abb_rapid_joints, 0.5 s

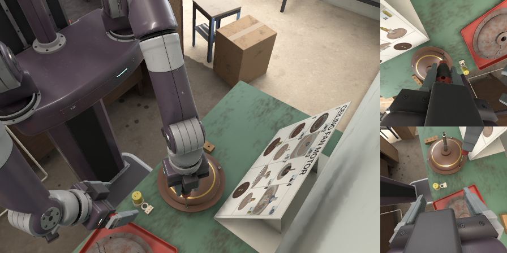R joints 21 19 47 96 54 43 -156, 373 -179 205, 4 58 -82, 100 -7 0, 94. L joints -29 42 25 70 0 42 -4, 475 -46 200, 0 0 -100, -56 -83 0, 33. Torso joints 853. Base. Camera 679 -282 865, -38 47 -80, 78 63 0
T_ROB_R: MoveAbsJ [21.2,19.3,47.2,96.4,53.7,43.0,-155.6], vmax, fine, tool0;
T_ROB_R: g_MoveTo 94.0;
T_ROB_L: MoveAbsJ [-29.5,42.5,25.0,70.3,0.0,42.1,-4.5], vmax, fine, tool0;
T_ROB_L: g_MoveTo 33.2;
Set_torso [852.8];
Set_base [0.0,0.0,0.0];

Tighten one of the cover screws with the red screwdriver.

T_ROB_L: MoveAbsJ [-30.1,41.9,25.4,71.0,-0.1,41.6,-48.6], vmax, fine, tool0;
T_ROB_L: g_MoveTo 23.4;
Set_base [0.0,0.1,0.0];
